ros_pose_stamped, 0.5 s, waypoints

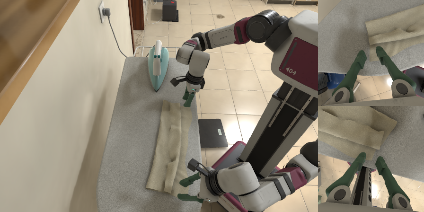R 316 -322 928, 12 -7 -99, -66 -75 -2, 28. L 613 -60 935, 35 -52 -78, -81 -58 2, 27. Camera 858 88 1642, -45 -49 -75, -74 68 0
right_pose: {position: {x: 0.3163, y: -0.3222, z: 0.9282}, orientation: {x: 0.933, y: -0.352, z: 0.069, w: 0.013}}
right_gripper: {position: 0.0276}
left_pose: {position: {x: 0.6133, y: -0.0595, z: 0.9350}, orientation: {x: 0.841, y: -0.428, z: 0.291, w: 0.161}}
left_gripper: {position: 0.0271}

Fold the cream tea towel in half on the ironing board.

right_pose: {position: {x: 0.3178, y: -0.3164, z: 0.8958}, orientation: {x: 0.933, y: -0.352, z: 0.068, w: 0.014}}
left_pose: {position: {x: 0.6117, y: -0.0562, z: 0.9022}, orientation: {x: 0.841, y: -0.428, z: 0.290, w: 0.161}}
